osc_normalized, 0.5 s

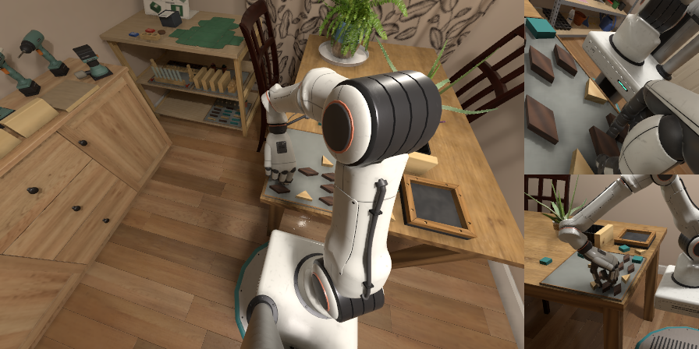R 398 196 36, 0 0 -100, -92 -39 1, 12, tips 22 43 176, 22 92 178, 9 61 100, -14 57 89, -30 56 80. Base. Camera 7 176 668, 50 14 -85, 27 -96 0

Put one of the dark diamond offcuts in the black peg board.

[0.002, -0.001, 0.220, 0.000, 0.000, 0.000, 1.00, 0.000, 0.000, 0.000, 0.000, 0.000, 0.000, 0.001, -0.002, -0.044, 0.002, 0.009, -0.042, -0.002, 0.007, -0.026, 0.000, 0.000, 0.000]
